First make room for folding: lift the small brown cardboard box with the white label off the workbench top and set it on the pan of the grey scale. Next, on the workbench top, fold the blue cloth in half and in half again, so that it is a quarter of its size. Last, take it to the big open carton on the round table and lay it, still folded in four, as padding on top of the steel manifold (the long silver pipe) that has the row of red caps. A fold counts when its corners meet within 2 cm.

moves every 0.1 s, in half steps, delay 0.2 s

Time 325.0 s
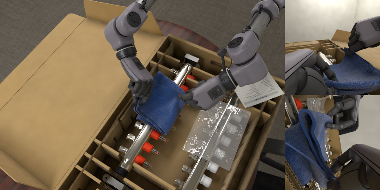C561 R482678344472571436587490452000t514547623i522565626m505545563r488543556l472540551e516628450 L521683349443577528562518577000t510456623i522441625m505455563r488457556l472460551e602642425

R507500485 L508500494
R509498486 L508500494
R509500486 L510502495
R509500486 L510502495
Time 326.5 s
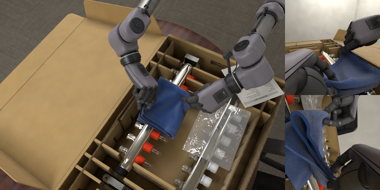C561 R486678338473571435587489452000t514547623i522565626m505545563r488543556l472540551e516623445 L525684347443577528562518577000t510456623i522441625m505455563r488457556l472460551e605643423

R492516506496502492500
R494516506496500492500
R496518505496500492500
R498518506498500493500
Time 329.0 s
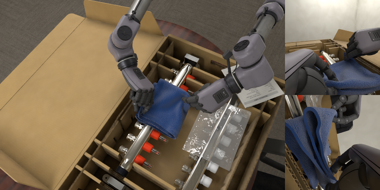C561 R483685339478570432585480451003t515536624i522565625m505545568r488542561l473539554e509619444 L525684347443577528562518577000t510456623i522441625m505455563r488457556l472460551e605643423

R497490501t500497500i500501500m500500502l500500502
R499490504t500501500
R498486506
R496484505
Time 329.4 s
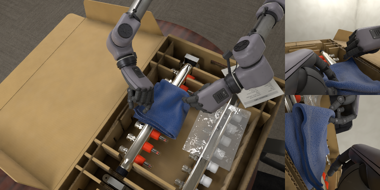C561 R483684340477570432585480451020t515522624i523570626m505543574r489540566l473538560e510621446 L525684347443577528562518577000t510456623i522441625m505455563r488457556l472460551e605643423

R496480505
R497478508
R498470514
R499466521
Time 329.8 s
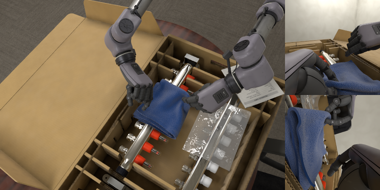C561 R482680341478570432585480451019t515523624i523570626m505543574r489540566l473538560e512624448 L525684347443577528562518577000t510456623i522441625m505455563r488457556l472460551e605643423

R498460527
R498458533
R496456539
R496458543
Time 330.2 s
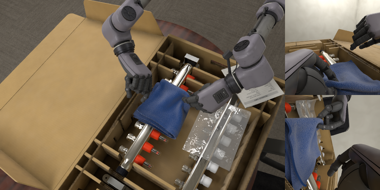C561 R482673346478570432585480451019t515523624i523570626m505543574r489540566l473538560e515630453 L525684347443577528562518577000t510456623i522441625m505455563r488457556l472460551e605643423

R498464539
R498474531
R499484516
hold
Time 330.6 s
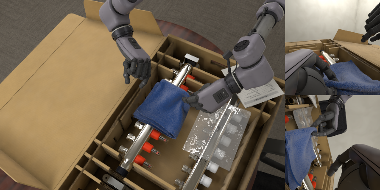C561 R482665354477570432585480451019t515523624i523570626m505543574r489540566l473538560e517636460 L525684347443577528562518577000t510456623i522441625m505455563r488457556l472460551e605643423

R500500500
hold
hold
R500500500
hold
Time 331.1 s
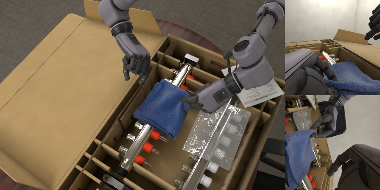C561 R482663355478570432585480451019t515523624i523570626m505543574r489540566l473538560e518637462 L525684347443577528562518577000t510456623i522441625m505455563r488457556l472460551e605643423

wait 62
R508514488506502506500t500501500i500499500
R516526478513502513500t500504500i500496500
R523532470515502518500t500505500i500495500
R520532471515504518500i500495500
R521534473515504518500t500504500i500495500
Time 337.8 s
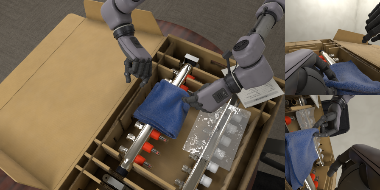C561 R483666353474572436585486450017t515524624i522568626m505543574r489540566l473538560e520635459 L525684347443577528562518577000t510456623i522441625m505455563r488457556l472460551e605643423

R521532473515504518500t500504500i500495500
R521534473514502515500t500504500i500495500
R516536476512502515500t500504500i500495500
R512540483t500504500i500495500
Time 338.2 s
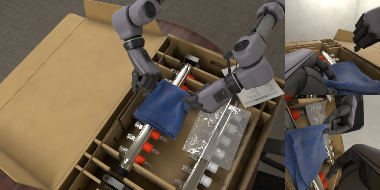C561 R487673348464575444585501447008t515530624i522562626m505543574r489540566l473538560e526631452 L525684347443577528562518577000t510456623i522441625m505455563r488457556l472460551e605643423

R508542488504502506500t500504500i500495500
R504548495t500504500i500494500
R503544497t500504500i500494500
R501526498t500504500
